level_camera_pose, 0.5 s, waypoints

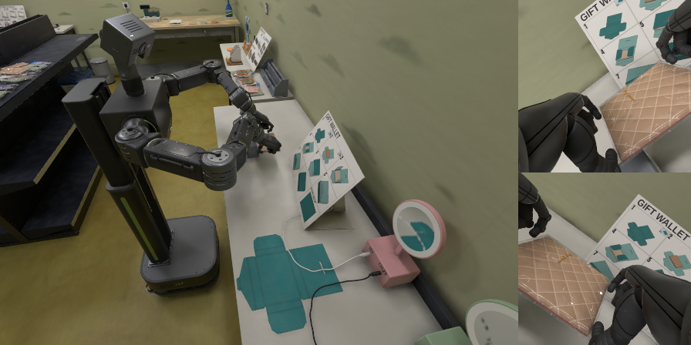R 40 637 838, 0 99 14, 99 -2 16, 31, tips 11 9 91, 13 68 92, 5 37 63, -8 34 56, -18 33 50. L 14 637 986, 3 99 -14, -99 1 -16, 30, tips 11 -10 91, 13 -69 91, 5 -36 63, -8 -34 55, -18 -33 50. Base. Camera 759, 0 67 74, 100 0 0
R510659460500599514599498516031t500500500i500500500m500500500r500500500l500500500 L503659497503599486401501484030t500500500i500500500m500500500r500500500l500500500 B500500500

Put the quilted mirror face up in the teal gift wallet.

R510659461500599514599498516032t514499499i501500500m500499499 L504659495504599486401501484032t514502499i501500501l500499500 B495354482
